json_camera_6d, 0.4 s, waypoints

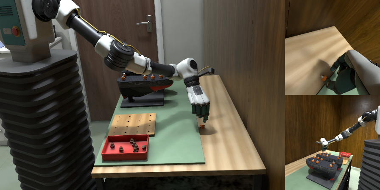R 255 96 1237, 8 92 38, 27 35 -90, 13, tips 15 27 124, 15 67 126, 6 43 74, -10 41 66, -21 39 60. Base. Camera 1439, -9 -92 -38
{"arm": {"position": [0.255, 0.096, 1.237], "rotation": [0.958, -0.181, 0.221, 0.273, 0.350, -0.896], "gripper": 0.013, "thumb": [0.015, 0.027, 0.124], "index": [0.015, 0.067, 0.126], "middle": [0.006, 0.043, 0.074], "ring": [-0.010, 0.041, 0.066], "little": [-0.021, 0.039, 0.060]}, "base": [0.000, 0.000, 0.000]}

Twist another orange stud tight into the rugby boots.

{"arm": {"position": [0.258, 0.132, 1.252], "rotation": [0.959, -0.182, 0.216, 0.268, 0.348, -0.898], "gripper": 0.013, "thumb": [0.015, 0.027, 0.124], "index": [0.015, 0.066, 0.126], "middle": [0.006, 0.043, 0.073], "ring": [-0.010, 0.041, 0.065], "little": [-0.021, 0.039, 0.060]}, "base": [0.000, 0.000, 0.000]}
